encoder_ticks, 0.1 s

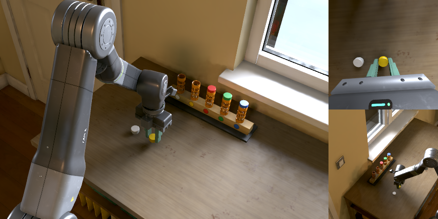R joints -17 46 90 0 44 16, 548 76 32, 0 0 -100, 1 -100 0, 28. Torso joints 455. Base. Camera -86 -402 940, 59 40 -70, 59 -81 3
1860,2572,3073,2045,2549,2232,28,455,0,0,2048

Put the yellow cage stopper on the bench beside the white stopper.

1860,2581,3077,2046,2535,2232,24,455,0,0,2048
